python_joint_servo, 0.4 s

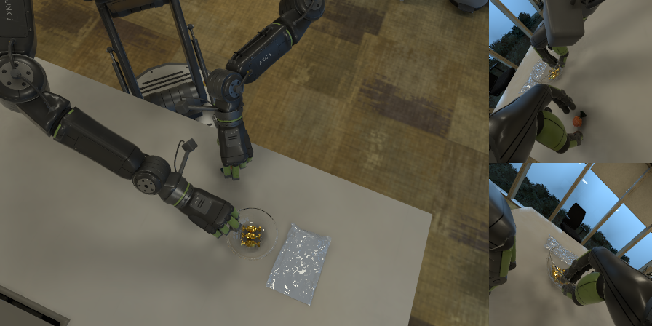R joints 76 15 -107 55 -125 3 -145, 680 6 799, 33 28 -90, 69 58 43, 1, tips 15 38 124, 24 53 126, 6 54 125, -10 40 61, -21 39 55. L joints 55 27 -73 96 28 -71 59, 530 58 779, 0 0 -100, -99 17 0, 39, tips 15 -20 124, 24 -74 125, 7 -74 125, -10 -40 66, -22 -39 60. Torso joints 380. Camera 843 -54 1621, -33 17 -93, 38 93 3
right.servo_j([1.318, 0.264, -1.863, 0.962, -2.178, 0.060, -2.523])
right.gripper.move(0.001)
right.move_thumb(0.015, 0.038, 0.124)
right.move_index(0.024, 0.053, 0.126)
right.move_middle(0.006, 0.054, 0.125)
right.move_ring(-0.010, 0.040, 0.061)
right.move_little(-0.021, 0.039, 0.055)
left.servo_j([0.954, 0.471, -1.279, 1.673, 0.486, -1.233, 1.022])
left.gripper.move(0.039)
left.move_thumb(0.015, -0.020, 0.124)
left.move_index(0.024, -0.074, 0.125)
left.move_middle(0.007, -0.074, 0.125)
left.move_ring(-0.010, -0.040, 0.066)
left.move_little(-0.022, -0.039, 0.060)
torso.move(0.380)

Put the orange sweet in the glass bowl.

right.servo_j([1.319, 0.264, -1.864, 0.962, -2.178, 0.059, -2.523])
right.gripper.move(0.000)
right.move_thumb(0.015, 0.044, 0.122)
right.move_index(0.023, 0.050, 0.124)
right.move_middle(0.006, 0.051, 0.124)
right.move_ring(-0.010, 0.041, 0.059)
right.move_little(-0.022, 0.041, 0.052)
left.servo_j([0.939, 0.464, -1.285, 1.649, 0.472, -1.208, 1.018])
left.move_index(0.023, -0.074, 0.125)
left.move_little(-0.021, -0.039, 0.060)
